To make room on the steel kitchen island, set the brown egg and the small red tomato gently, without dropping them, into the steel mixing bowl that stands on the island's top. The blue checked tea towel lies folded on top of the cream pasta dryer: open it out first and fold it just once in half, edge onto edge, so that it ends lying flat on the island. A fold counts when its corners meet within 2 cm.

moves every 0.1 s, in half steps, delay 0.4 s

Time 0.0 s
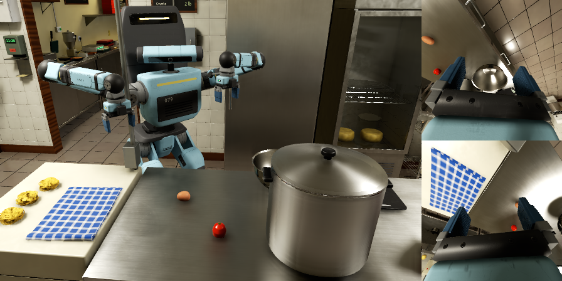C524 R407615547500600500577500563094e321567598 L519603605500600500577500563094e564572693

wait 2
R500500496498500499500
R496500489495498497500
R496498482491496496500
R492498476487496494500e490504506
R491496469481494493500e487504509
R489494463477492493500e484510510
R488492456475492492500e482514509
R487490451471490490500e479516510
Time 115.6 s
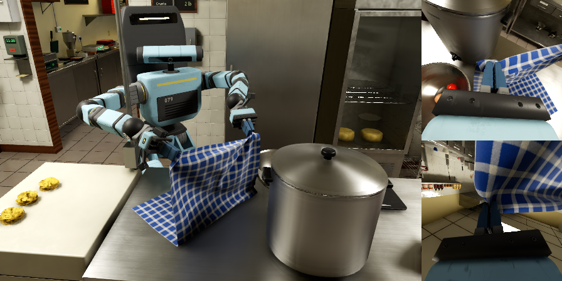C524 R474606464580526446544535582002e371603565 L539613525526540412404500471002e538593666

R509546487 L508550488
R505550494 L505554494498500499500
R502532496 L501536498
R500510500501502498500
R499498502
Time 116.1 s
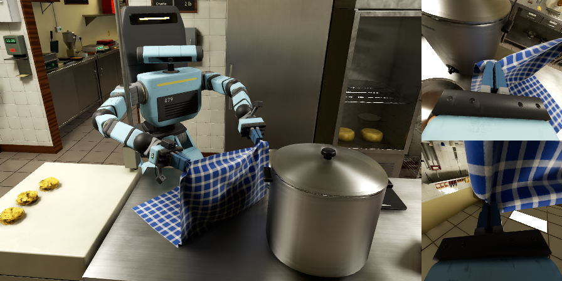C524 R482611456579511439558521579002e385613564 L545620518521530407403500477002e532604662

L499498502
hold
hold
hold
hold
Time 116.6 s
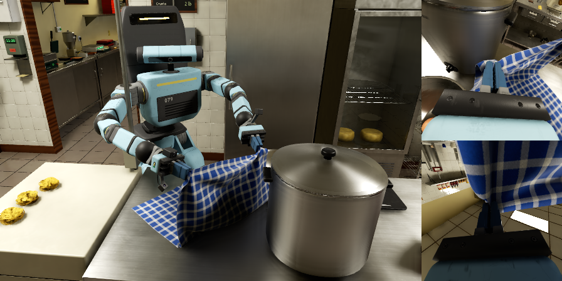C524 R482616455578510439559521578002e387618564 L546625518522529407403500477002e531608661

hold
hold
hold
hold
hold
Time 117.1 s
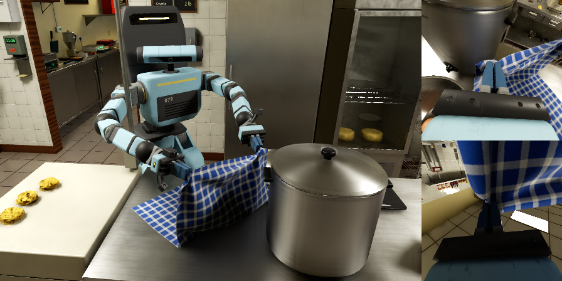C524 R482617455578510439559521578002e387618564 L546626518522529407403500477002e531608661

hold
hold
hold
hold
hold
hold
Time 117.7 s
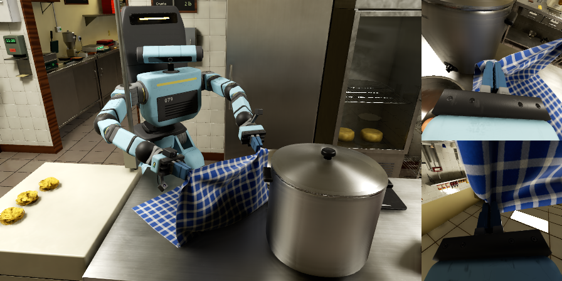C524 R483617455578510439559521578002e387618564 L546626518522529407403500477002e531608661

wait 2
R484506519493492519500 L487506516510496503500
R470514538487482540500 L476512530520490505500
R459516546486480546500 L470508538521488506500e526456515
R461518547486480546500 L468512538521488506500e517462515
R462522544483478547500 L473514536521488506500
R465524543484476546500 L471516535521488508500
R466522541483474543500 L472516533521488508500
R467522539481474542500 L474516534521490508500
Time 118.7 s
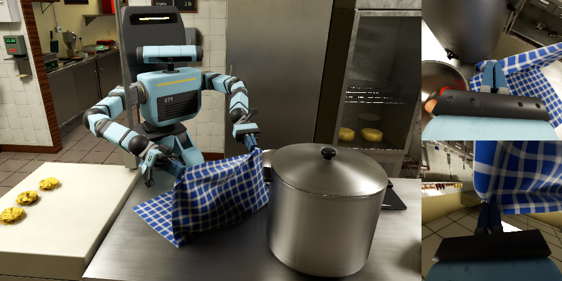C524 R476620463580527446541542581002e376612564 L540628524527542413404499470002e536602663

R469524536481472542500 L476518530519490507500
R471524535482468540500 L478520529517490506500
R470526532480466539500 L477522529516492508500
R471526530481466538500 L477520529516492508500
R471524530481466538500 L477520529516490508500
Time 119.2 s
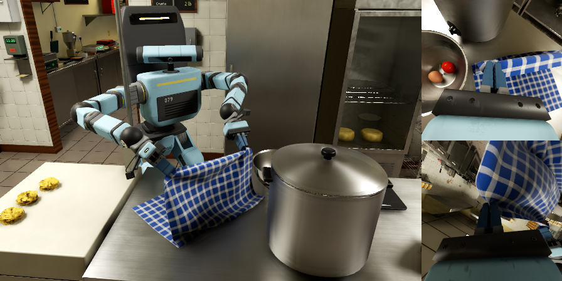C524 R467626474575551458500564577002e364606566 L533632534532559426408499460002e538596665

R470526529480466539500 L477520529516490508500
R470528529481466538500 L478522527516492508500
R472530529482464536500 L479526528516492508500
R472534529485462535500 L478530529516490508500
R470540528486462533500 L478534529514490507500
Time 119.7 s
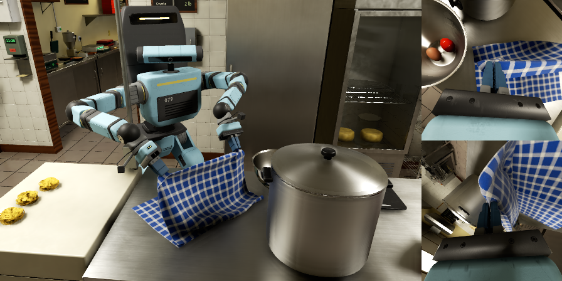C524 R459633483565570469454568557002e358605567 L526638541532572438412499452003e538595666

R470544528488460532500 L479540528514492507500
R473548527490458533500 L479544528516492508500
R475550528491456531500 L478546527513492509500
R472552529492456530500 L478548527513492509500
R472552529492456530500 L478548527513492509500
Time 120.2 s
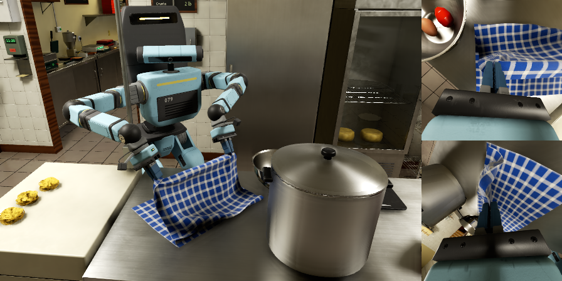C524 R452642492550584478420554525002e354604568 L519646549531582452416499445002e538596665

R475552528494456530500e502496501 L475548528513492509500
R476552526494458530500 L477548529513492509500
R477546524493460528500 L478544525512492508500
R483530516495474518500 L486526515508494506500
hold
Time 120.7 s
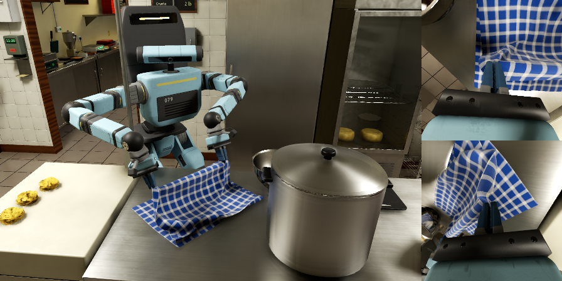C524 R445656499531594487406529485002e353606569 L513659557526590465420500439002e538601665

hold
hold
hold
hold
R513468487503520486500 L513468488494506495500
R526434475508540470500 L524438474487510491500e504462506
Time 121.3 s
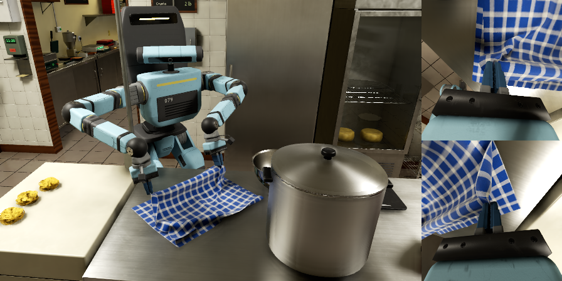C524 R441664504518598490409513462002e353606569 L509666561523593473423500436002e538606664

R530420471509546464500 L528424471483510489500
R530420471507548463500 L527426473484510487500
R530424468508548466500 L528428471484512487500
R528424467509546464500 L529428470485512490500
R527424469511546465500 L528428471485510490500
R523424471513546464500 L524428474485508490500
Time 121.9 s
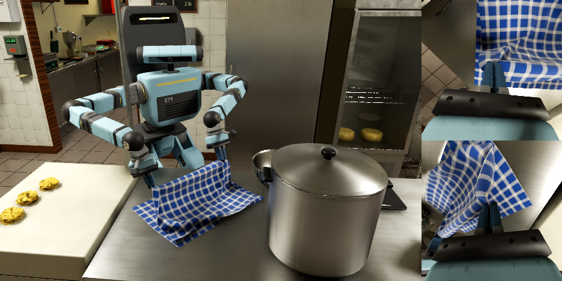C524 R445653499533594488406531485002e353604569 L513655557526589464420499440002e539599665

R522424473516544463500 L522430478485508490500
R520428474518542464500 L521434479485508490500
R519430476521542463500e504486500 L521434481487508491500
R519430476523540462500e506484501 L519436480486508493500
R518430478526538462500e509486500 L518436482486508493500
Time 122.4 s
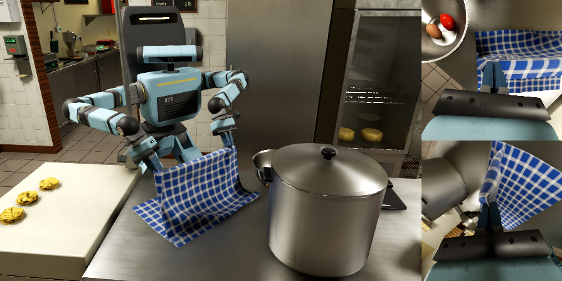C524 R453632491555581478425559529002e354602569 L520635549530580448414499449002e539591667

R518430478526538462500 L520436483487508494500
R518430478526538462500 L520436483487508494500
R519430476527536460500 L519436480486508493500
R522432473525534459500 L519438480484506492500
R523434471526532457500 L520442479486508493500
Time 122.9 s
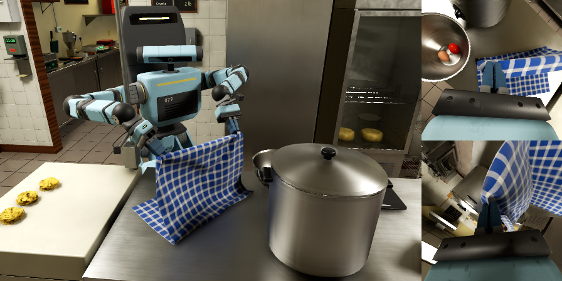C524 R459612484570564469467568565002e356599569 L525617543531570436410499456002e539585669

R526436471526530457500 L521444477486508493500
R528442467526528457500 L522448475483508494500
R529456465521524459500 L524462474483508494500
R530474463516522463500 L526480471485508495500
R533498461514518467500 L526500466485508495500
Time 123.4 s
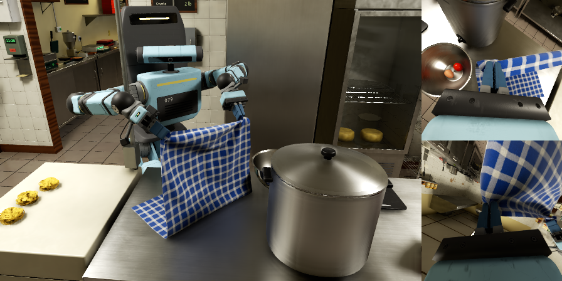C524 R465593478580544458516551584002e361595568 L530600538530559425407500463002e538581670

R534518459510516471500 L529520465483508494500
R534538459505514478500 L531540464482508495500
R533550461503512481500 L531552464484508496500
R527558464501510485500 L527558469487506496500
R522558471500506487500 L522558475488506496500
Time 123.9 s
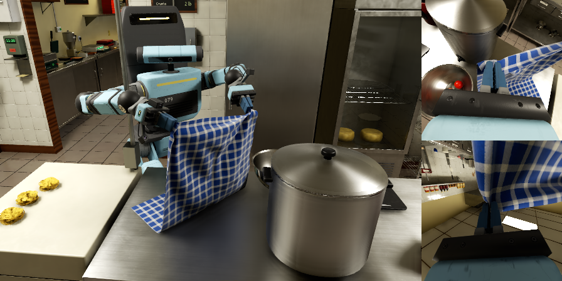C524 R473583468582523447548522585002e372596566 L537591530527545415405500470002e536584668

R515554479500504491500 L516556481492504498500
R512554486500504496500 L513554487495502497500
R506552492 L506552492
R500552496501502498500 L504552497
R498550499 L501552498500500500500
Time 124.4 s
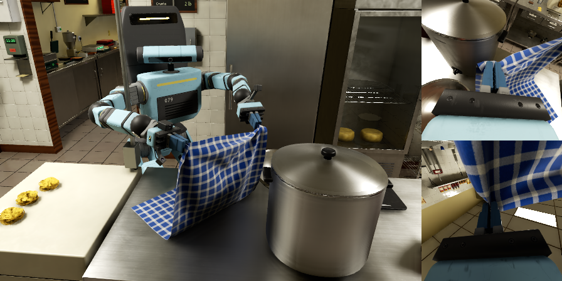C524 R481597458580511440559510580002e384607564 L544605521522532408403500476002e534597663

R498546499 L502546496
R499528497 L501530498
R501510498
hold
L501498503
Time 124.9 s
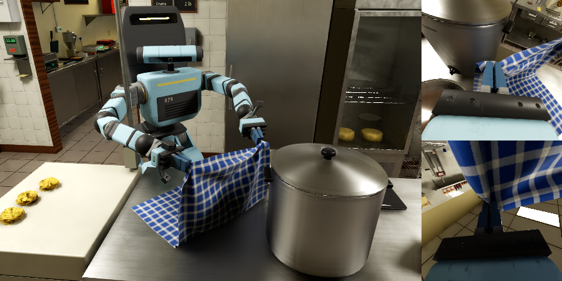C524 R483611456579509439561509579002e387616564 L546619519522529407403500477002e533605662

hold
R498500499
hold
hold
hold
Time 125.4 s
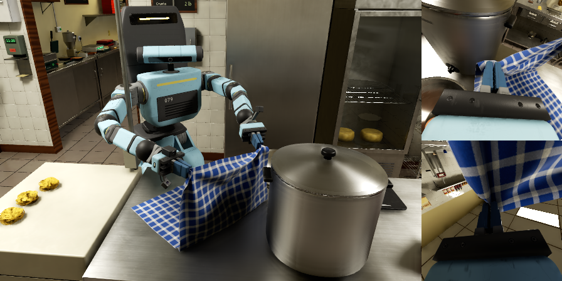C524 R483615456579509439560509579002e387619564 L546623518522529407403500477002e532607661

hold
hold
hold
hold
hold
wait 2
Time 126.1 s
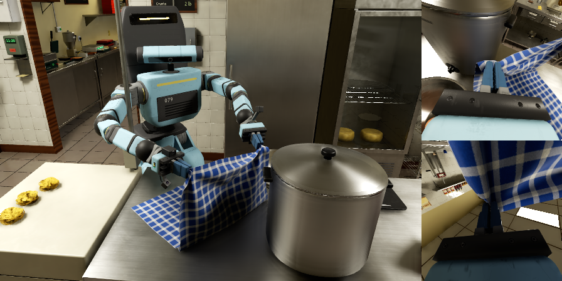C524 R483615456579509439560509579002e387619564 L546623518522529407403500477002e532607661

R487520516493492519500 L490518515510496503500
R476540535485486539500 L479536528519490507500
R468544542484482546500 L474538534521488506500e523476512
R468544542484480546500 L473536536521488506500
R470544541484480546500 L476536535521488506500
R471542539482478545500 L478534531521488506500
R472532538480474544500 L478528531521490508500
R472526538481472542500 L476522530519490507500
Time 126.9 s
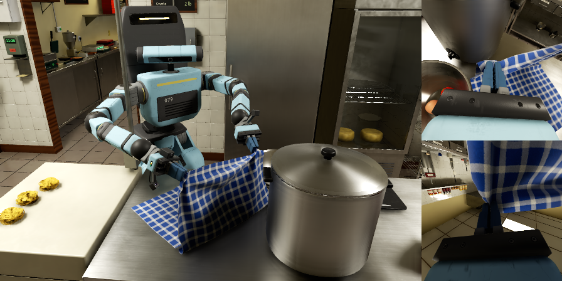C524 R478623463580525446546532583002e377616564 L542630524527542413404500470002e537604664

R473522536482470540500 L478516529517490506500
R472518533480470539500 L478514527516492508500
R474516534478468538500 L480512526516492508500
R472514533479468537500 L479510528516492508500
R472514533481468538500 L479510528514490507500
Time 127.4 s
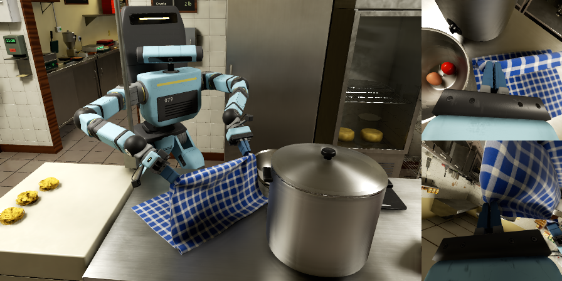C524 R470632473576548457509558581002e366612565 L536638533532559426408500460002e539601665

R472516533480466539500 L479512528514490507500
R471516530481466538500 L479512528516492508500
R471518530481466538500 L478514529516492508500
R470524529482466536500 L478520529517490506500
R470528529483464534500 L479526528514490507500
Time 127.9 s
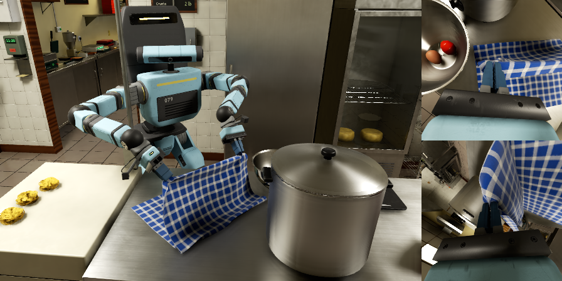C524 R463636482567567468464567565002e360609567 L529641540533571437412499453002e540599666

R470534529486460533500e487494504 L478532527514492507500
R471540530488458532500e489496504 L479536528514492507500
R471544530491458531500e492500503 L477540529513492509500
R470550529491458531500e496504500 L475544528513492509500
R472550529492456530500e495506502 L475544528513492509500
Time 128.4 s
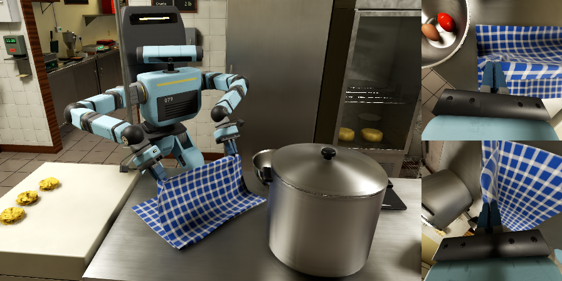C524 R455643491553581476426558535002e356607568 L523646548531581450416499446003e540599666

R472550529492456530500e495506502 L475544528513492509500
R470548529492458530500e492504503 L475542528512494508500
R471546530495458529500e495504502 L475542528512494508500
R472546529498458526500e497506501 L474542529512494508500
R472548529499460524500e497504501 L472542529510494507500
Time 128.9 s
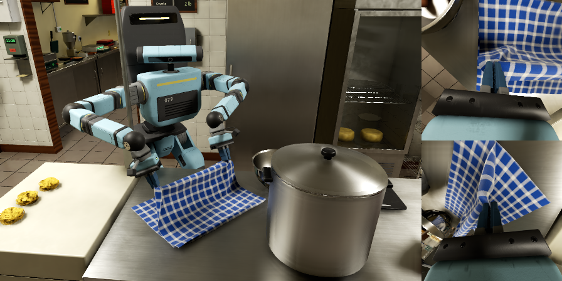C524 R448655499536592486407535495002e353608568 L516658556527589463420500440002e540603665

R470548529502462523500 L473542527508494506500
R470546529503464521500 L473540527508496506500
R473544527504468518500 L476538526506496505500
R474542525505474516500 L477536524504498504500
R477540524504478513500 L478534522504498504500
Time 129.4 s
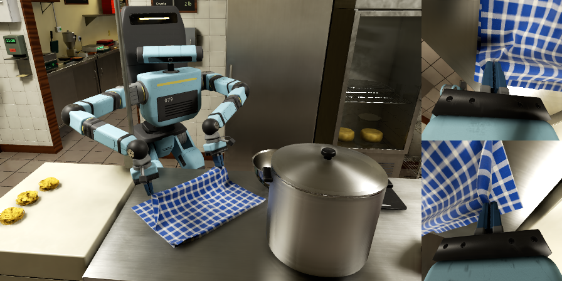C524 R440669507516598493410512458002e352609569 L509670564522594474424500435002e541608665

R479536521504482511500 L481532520
R481532515504490506500 L484530514
R487526512501496503500 L487524512502500501500
R495516506 L492514507
R499504502
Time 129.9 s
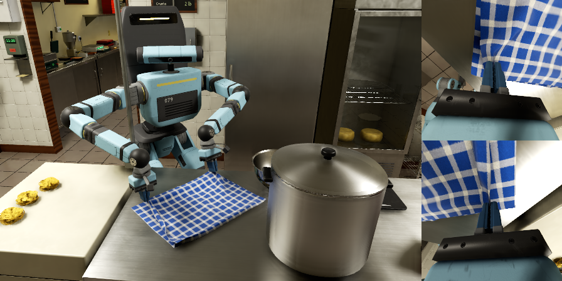C524 R432680514502600499424501436002e351612569 L502680570519596479425500433002e542613665

hold
hold
R500504500 L501504498
R500510500 L503510499
R500514500 L503514499
R498512499 L503512499
